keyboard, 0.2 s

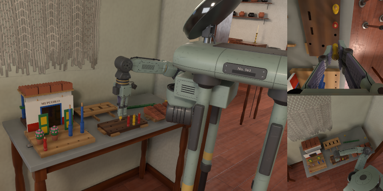R -78 495 1156, -1 100 0, 64 0 -77, 13. Base. Camera 590, 2 33 94, 100 -7 0

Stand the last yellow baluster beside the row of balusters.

> d8 f12 w7 x12
